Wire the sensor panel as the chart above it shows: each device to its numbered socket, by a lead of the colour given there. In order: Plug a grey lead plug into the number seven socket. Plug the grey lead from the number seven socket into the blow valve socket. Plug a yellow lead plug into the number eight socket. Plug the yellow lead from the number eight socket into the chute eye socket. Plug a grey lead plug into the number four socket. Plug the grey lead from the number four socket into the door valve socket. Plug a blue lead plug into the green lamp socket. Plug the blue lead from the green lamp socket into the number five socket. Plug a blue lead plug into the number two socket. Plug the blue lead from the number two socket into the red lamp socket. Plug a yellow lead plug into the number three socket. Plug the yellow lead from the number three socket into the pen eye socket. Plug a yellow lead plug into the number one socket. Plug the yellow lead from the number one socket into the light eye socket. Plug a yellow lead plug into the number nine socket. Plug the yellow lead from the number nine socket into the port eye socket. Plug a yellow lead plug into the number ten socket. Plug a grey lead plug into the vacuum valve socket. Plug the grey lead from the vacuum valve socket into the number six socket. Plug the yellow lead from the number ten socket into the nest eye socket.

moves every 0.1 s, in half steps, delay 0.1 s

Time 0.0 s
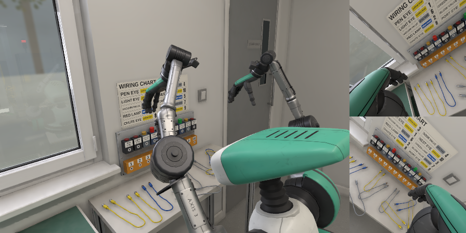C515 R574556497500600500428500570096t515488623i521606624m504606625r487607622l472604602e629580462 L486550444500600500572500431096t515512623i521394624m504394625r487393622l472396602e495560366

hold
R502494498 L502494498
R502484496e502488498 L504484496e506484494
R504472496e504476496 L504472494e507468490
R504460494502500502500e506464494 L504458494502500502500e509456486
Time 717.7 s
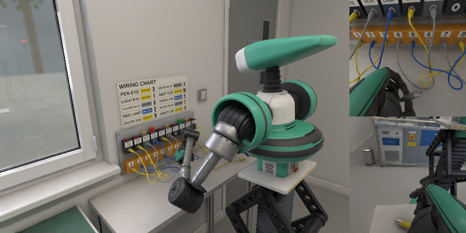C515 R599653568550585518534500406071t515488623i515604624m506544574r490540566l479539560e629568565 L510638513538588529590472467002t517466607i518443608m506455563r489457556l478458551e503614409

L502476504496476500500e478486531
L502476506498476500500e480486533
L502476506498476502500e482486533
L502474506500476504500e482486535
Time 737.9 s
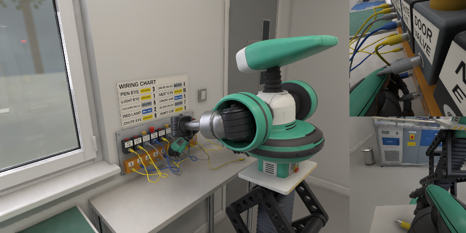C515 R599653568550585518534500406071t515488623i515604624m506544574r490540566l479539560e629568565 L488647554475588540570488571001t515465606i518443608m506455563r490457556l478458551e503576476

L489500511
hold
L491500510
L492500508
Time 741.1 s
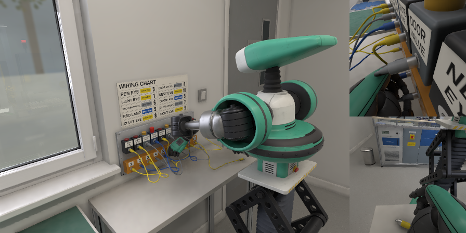C515 R599653568550585518534500406071t515488623i515604624m506544574r490540566l479539560e629568565 L488647555474588540570488571001t515465606i518443608m506455563r490457556l478458551e503576476

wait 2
L498500500t504481489i504519488
L500500500t504484491i503516490
L500500498t504486492i503515491
L502500498t503487493i502514492
Lt503490495i502511494
L502498498t501494497i500507496
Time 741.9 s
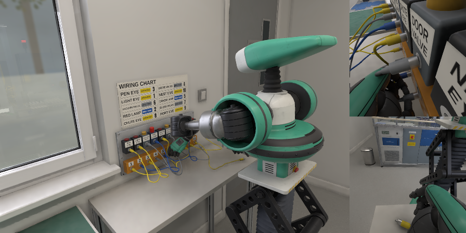C515 R599653568550585518534500406071t515488623i515604624m506544574r490540566l479539560e629568565 L488647554474588540570488571001t516466607i519443609m506455563r490457556l478458551e503576476

Lt501493497
Lt501492496i499508495
Lt501494498i501506497
Lt501494497
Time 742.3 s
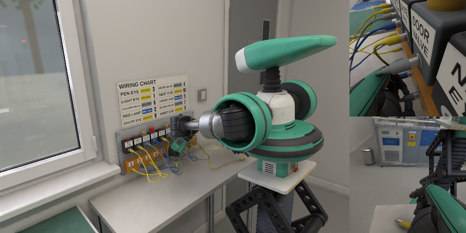C515 R599653568550585518534500406071t515488623i515604624m506544574r490540566l479539560e629568565 L488647554475588540570488571002t517466607i518444609m506455563r490457556l478458551e503576476

Lm500500501
Lt501494497r500500501
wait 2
Lt501495498i501505497m500501501l500500501
Lt501498498i500500498m500501505r500502503l500500503
Lt500503501i499495499m500502508r500501504l501503505
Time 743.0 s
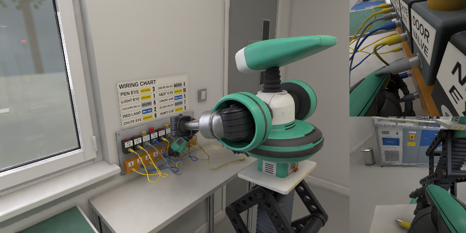C515 R599653568550585518534500406071t515488623i515604624m506544574r490540566l479539560e629568565 L488647554475588540570488571002t517467607i519443609m506455564r490457557l478458552e503576476

Lt500504500i499493499m500501509r500501505l501503505
Lt500504500i499493499m500502504r500501503l501502505
Lt500502499i499494499m500500502r500500502
Lm500499502r500500502
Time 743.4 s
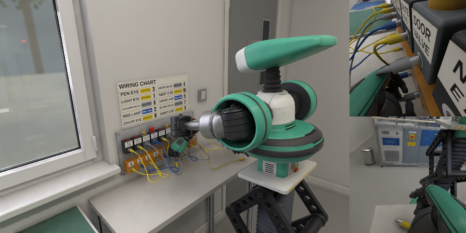C515 R599653568550585518534500406071t515488623i515604624m506544574r490540566l479539560e629568565 L489647554475588540570488571008t517471607i518436607m507458573r490459562l479461558e503576476

Li500497500r500500502l500500501
Li500499501r500500502
hold
Lr500501501
Li500501500r500501501
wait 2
Li500501500
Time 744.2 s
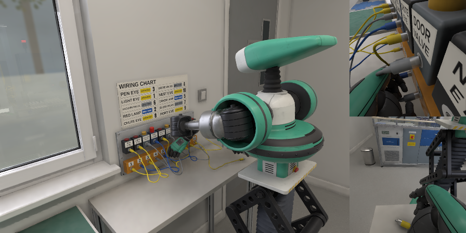C515 R599653568550585518534500406071t515488623i515604624m506544574r490540566l479539560e629568565 L488647554475588540570488571010t517471606i518435608m506456575r490460566l478461559e503576476

L498500498
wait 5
L500498498
L502496494
L502496492
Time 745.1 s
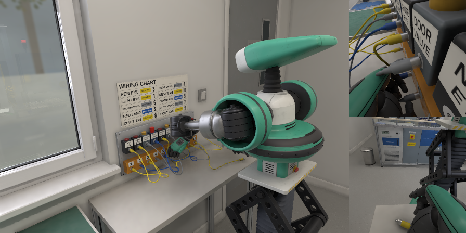C515 R599653568550585518534500406071t515488623i515604624m506544574r490540566l479539560e629568565 L488646554475588540570488571010t517471606i518436608m507456575r490460566l478461559e502576475

L504496492
L506494492
L508492494
L506490494
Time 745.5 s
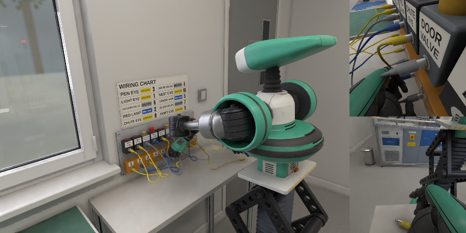C515 R599653568550585518534500406071t515488623i515604624m506544574r490540566l479539560e629568565 L489646552475588540570488571010t517471606i518436608m507456575r490460566l478461559e501575474

L506490494
L506490496i499499500
L506490498
L508490498
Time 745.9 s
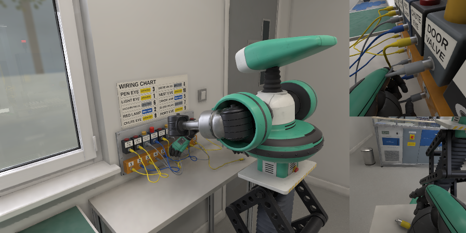C515 R599653568550585518534500406071t515488623i515604624m506544574r490540566l479539560e629568565 L491644551475588540570488571010t517471606i518436608m507456575r490460566l478461559e500574474

L508490500
L506490500
L508490500
L508492502i499501500
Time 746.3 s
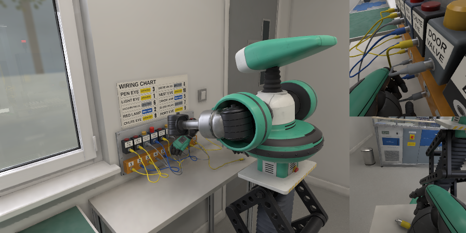C515 R599653568550585518534500406071t515488623i515604624m506544574r490540566l479539560e629568565 L492642551475588540570488571010t517471606i517435608m507456575r490460566l478461559e500573474

L508492502
L508490502i500501500
L508490502
L508490502
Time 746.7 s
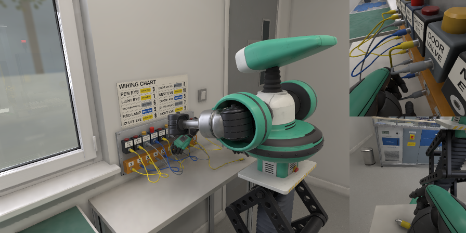C515 R599653568550585518534500406071t515488623i515604624m506544574r490540566l479539560e629568565 L494640552475588540570488571010t517471606i517436608m507456575r490460566l478461559e500573474

L508492502
L508492502
L508490502
L510490503
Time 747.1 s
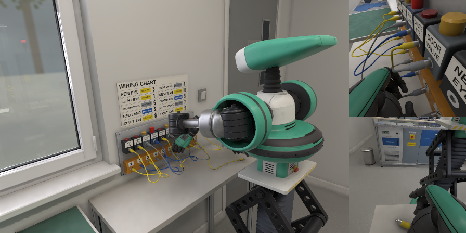C515 R599653568550585518534500406071t515488623i515604624m506544574r490540566l479539560e629568565 L495639552475588540570488571010t517471606i518436608m507456575r490460566l478461559e501572475

L510492503
L508494504
L508492504
L508492504
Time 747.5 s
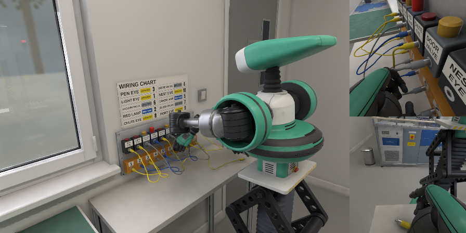C515 R599653568550585518534500406071t515488623i515604624m506544574r490540566l479539560e629568565 L497637553475588540570488571010t517471606i518436608m507456575r490460566l478461559e502571476

L510492505
L510492505
L508492504
L506494504i499499499
